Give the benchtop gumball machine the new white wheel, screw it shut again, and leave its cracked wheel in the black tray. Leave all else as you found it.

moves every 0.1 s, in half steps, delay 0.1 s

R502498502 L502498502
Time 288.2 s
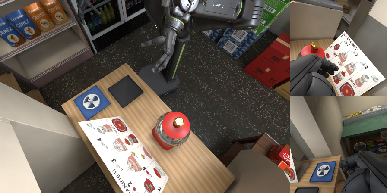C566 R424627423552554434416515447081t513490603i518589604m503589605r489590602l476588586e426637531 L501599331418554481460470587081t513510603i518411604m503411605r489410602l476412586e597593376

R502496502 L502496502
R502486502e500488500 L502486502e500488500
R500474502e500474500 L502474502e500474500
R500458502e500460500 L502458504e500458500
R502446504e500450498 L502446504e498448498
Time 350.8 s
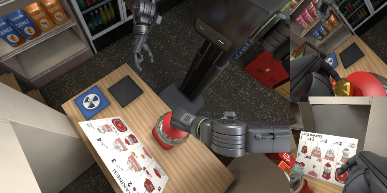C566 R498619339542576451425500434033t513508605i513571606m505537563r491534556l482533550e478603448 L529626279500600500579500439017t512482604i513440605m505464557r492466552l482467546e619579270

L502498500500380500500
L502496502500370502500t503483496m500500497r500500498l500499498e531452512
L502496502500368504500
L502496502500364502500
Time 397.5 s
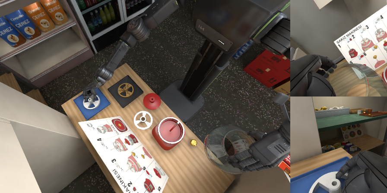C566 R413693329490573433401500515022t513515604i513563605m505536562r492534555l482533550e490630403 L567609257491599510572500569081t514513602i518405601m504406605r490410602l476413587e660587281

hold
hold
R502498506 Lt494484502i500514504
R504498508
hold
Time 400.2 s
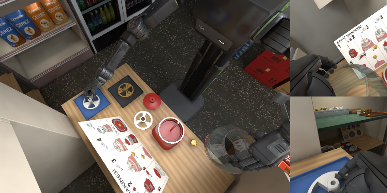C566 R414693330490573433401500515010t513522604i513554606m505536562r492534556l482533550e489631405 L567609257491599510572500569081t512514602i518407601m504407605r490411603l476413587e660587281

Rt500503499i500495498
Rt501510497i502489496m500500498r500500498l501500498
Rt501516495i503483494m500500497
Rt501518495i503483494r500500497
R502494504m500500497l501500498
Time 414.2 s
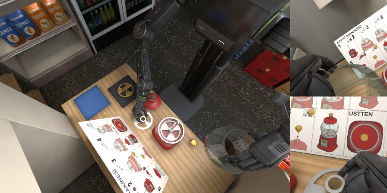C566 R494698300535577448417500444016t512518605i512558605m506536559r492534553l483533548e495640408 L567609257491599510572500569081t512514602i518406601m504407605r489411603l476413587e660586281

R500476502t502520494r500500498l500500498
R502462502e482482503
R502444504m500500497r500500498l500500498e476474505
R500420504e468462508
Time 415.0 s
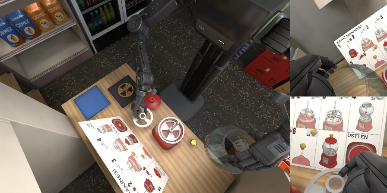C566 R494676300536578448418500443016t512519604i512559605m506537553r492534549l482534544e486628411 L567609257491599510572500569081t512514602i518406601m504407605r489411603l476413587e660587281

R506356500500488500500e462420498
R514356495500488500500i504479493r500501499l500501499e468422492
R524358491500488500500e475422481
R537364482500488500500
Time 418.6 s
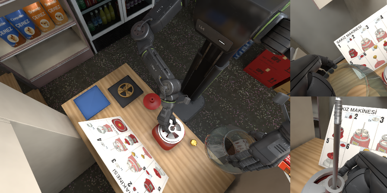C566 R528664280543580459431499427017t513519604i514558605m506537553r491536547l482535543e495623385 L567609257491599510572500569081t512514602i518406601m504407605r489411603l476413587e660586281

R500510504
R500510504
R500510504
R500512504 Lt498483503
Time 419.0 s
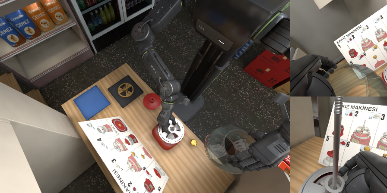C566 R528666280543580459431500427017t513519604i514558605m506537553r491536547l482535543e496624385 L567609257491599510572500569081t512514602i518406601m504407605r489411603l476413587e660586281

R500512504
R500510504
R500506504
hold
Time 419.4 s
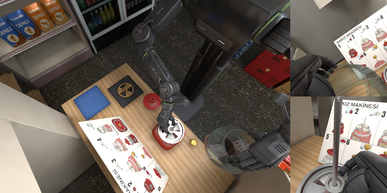C566 R528669280543580459431500427017t513519604i514558605m506537553r491536547l482535543e496626385 L567609257491599510572500569081t512514602i518406601m504407605r489411603l476413587e660586281

hold
Rt502515497i501485496
Rt501505499i500495499 L496496506
Rt500499500i500501500 L481486515500504500500
R500496504t500499500 L459476528500510500500
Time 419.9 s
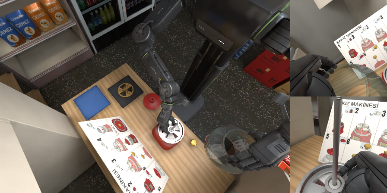C566 R528669280543580459431499427018t514518604i513559606m506537553r491536547l482535543e496626386 L566608258491599510572500569081t512514602i518406601m504407605r489411603l476413587e659586281

R489484515t500498500i501502500 L434462542500516500500
R477470527t500498500i500502500e473478519 L413452555500520500500
R458452546t500495500i500505500m500500501r500499501l500500501e456468538 L397444565500524502500
R447444563t499490500i499510500m500499505e447464557 L392444570500524502500
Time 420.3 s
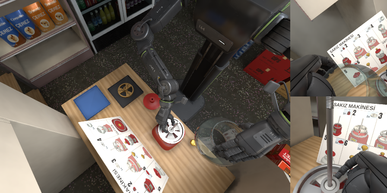C566 R526666283543580459431499428021t513516604i514562606m506537553r491536547l482535543e494624387 L555602264492599511578499562081t512514602i518406601m504407605r489411603l476413587e652581277

R442458583498504498500t499492500m500499506r500498505l501498504e446476579 L388452572498526502500
R445484601498508498500m500499506r500499504l500499503e453494597 L390466572498524502500
R452510611498510496500m500500505l501498505e464510608 L407496561500522502500
R456528614498510496500r500500502e474518616 L428526548500516502500
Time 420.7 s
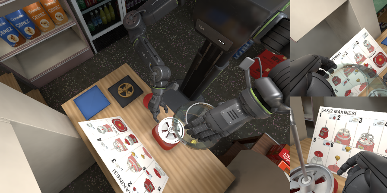C566 R515661299542579456428499430034t513507605i513571606m506536560r491534551l482533547e484621405 L534596277494599512588500548081t513514602i518406601m504407605r489411603l476413587e631569273

R458536616498512496500l501499503e484520617 L459558528
R458540616498512496500r500500502e490516621 L483580513
R458540616498512498500e496510620 L498590506
R460540616498512498500r500500502e504506620 L502594502
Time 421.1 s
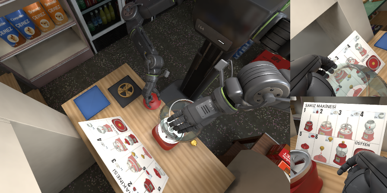C566 R508666316540578452424499435034t512507604i513571606m506536562r491534553l482532549e482624420 L528606280494599512589500545081t513514602i518406601m504407605r489411603l476413587e626570272

R460540616498512496500l500500501e510500618 L502594502
R462544610498512496500e516498609 L502594502
R474552583498510496500r500500501e520508579 L502592504
R489558553498508498500e522520547 L502588504
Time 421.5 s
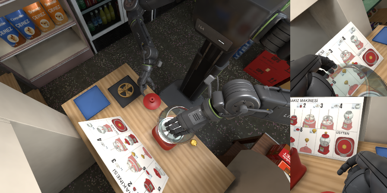C566 R501673335538576448419500441034t512507604i513571606m506536562r491534555l482532550e483624441 L528622280494599512589500545081t513514602i518406601m504407605r489411603l476413587e627576271

R503556522e519528513 L502574502
R510544501 L502558500
R510526493500502500500 L504534500
hold
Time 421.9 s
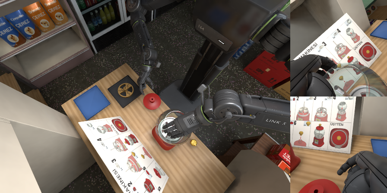C566 R501683338537576446418500443034t512507604i513571606m506536562r491534555l482532550e487629446 L528636280494599512589500545081t513514602i518406601m504407605r489411603l476413587e626582270

L502502504
hold
R502498502
hold
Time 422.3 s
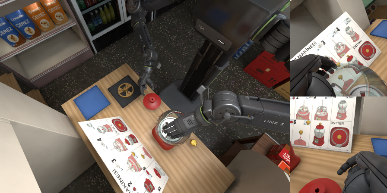C566 R502683338537576446417500444034t512507604i513571606m506536562r491534555l482532550e487629445 L528636280494599512589500545081t513514602i518406601m504407605r489411603l476413587e626582270

hold
hold
hold
R502500502
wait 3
L502498502
L504500502e500496500
L504504504e498494500
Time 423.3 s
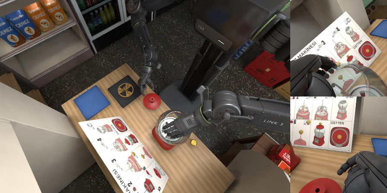C566 R502683338537576446417500444034t512507604i513571606m506536562r491534555l482532550e487630445 L529636280494599512589500545081t513514602i518406601m504407605r489411603l476413587e626582270

L504508504
L504510504
L502510502
L502510502
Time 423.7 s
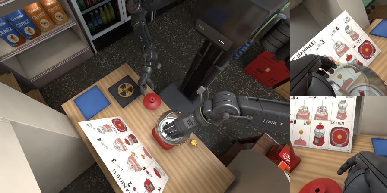C566 R502683338537576446417500444034t512507604i513571606m506536562r491534555l482532550e487629445 L529638280493599512589500545081t513514602i518406601m504407605r489411603l476413587e626582270

L502510502t499483503m499515502
L502508502
L502508502
L500506502
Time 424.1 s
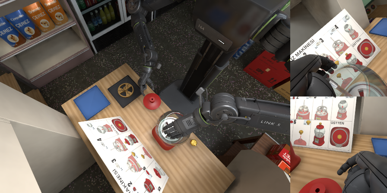C566 R502683338537576446417500444034t512507604i513571606m506536562r491534555l482532550e487629445 L529640280494599512589500545081t514514602i518406601m503407605r489411603l476413587e626583269

L500506502
L500506502
L502508502
L502508502t496483503m500515502
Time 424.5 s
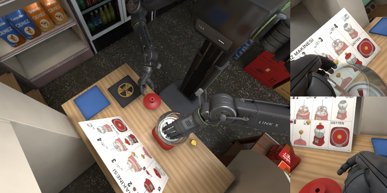C566 R502683338537576446417500444034t512507604i513571606m506536562r491534555l482532550e487629445 L529642280494599512589500545081t514514602i518406601m503407605r489411603l476413587e625583269

L504508502
L502506502
L502504502
hold
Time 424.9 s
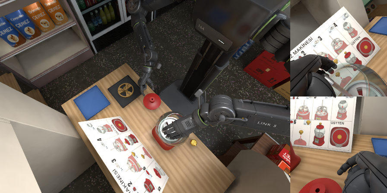C566 R502683338537576446417500444034t512507604i513571606m506536562r491534555l482532550e487629445 L529643280493599512589500545081t514514602i518406601m503407605r489411603l476413587e625584269

hold
L500498502
hold
L502498502
L502498502t495483503m501515502
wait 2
R510512491t500503500i499498500 L502500502500502500500t497488503i500509503m500510502r501504501
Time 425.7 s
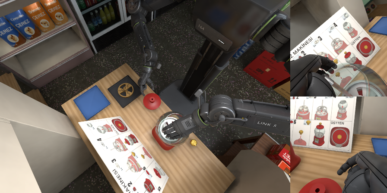C566 R502683338537576446417500444034t512507604i513571606m506536562r491534555l482532550e487629445 L529643280494599512589500545081t513514602i518406601m504407605r489411603l476413587e625584269

R517526481i500498500 Lt500497501i500502501m500503501r500501500
R524540471t500510499i500491499m500500499r500500499l500501498 L502498502t501500500i500499500m500499500r500499500
R524544467t500502500i500498500m499500500r501500500l501500500 Lt501500499i500498499m500498499r500498499l500499499
R522540469t500507499i500493499l500500499 Lt500501499i500498498m500498498r500498499l500498499
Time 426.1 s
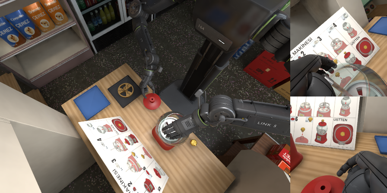C566 R505689333537576446417500444025t512513604i513565605m505536562r492534555l482533549e490635440 L529643280494599512590500544081t513516601i518404601m504405605r489410602l476413587e625584269

R519532475t500497500i500502500m500500501r500500501l500500501 L500494502t500502498i500498498m500498498r500497498l500497498
R513520485t500498500i500502500 L500474502t500506497i499494496m500493495r500492495l500492494
L506452502500498498500t501510493i499488491m499489491r500488492l500488490
L528434495498494498500t498513490i500488491m499487488r500486491l498485487
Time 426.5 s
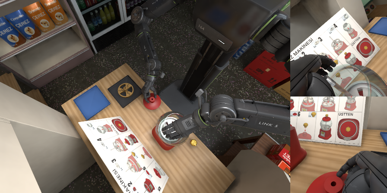C566 R507694330537576446417500444027t512512604i513567605m505536562r492534556l482533550e492639437 L529640280494599512589500545081t514522598i518398596m504399600r489402598l476407582e626583269

L555432483496490496500t498509492i500492494m499490491l498489489
L589450471492486496500t499505495r500491493
L612472462490482495500t501502497i500499499l499497496
L626488457490480493500t501501499l499497496
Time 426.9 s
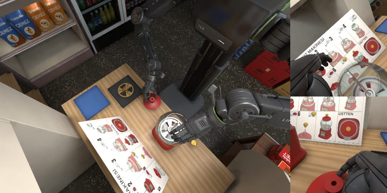C566 R507694330537576446417500444028t512512604i513567605m505536562r492534556l482533550e492639437 L539631276495599509587500550081t512531590i518390590m503389591r489391590l475398574e634581271

L628496455491480490500
L618498460491480490500
L604498464492482492500
L583498474492486494500
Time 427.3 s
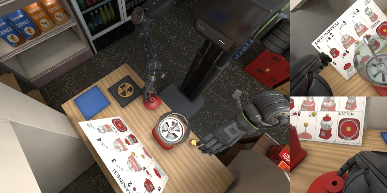C566 R507694330537576446417500444028t512512604i513567605m505536562r492534556l482533550e492639436 L562630268498600502579500561081t513531589i518390590m503389591r489389588l475397573e658588280

L561500481494490494500
L536500490
hold
hold
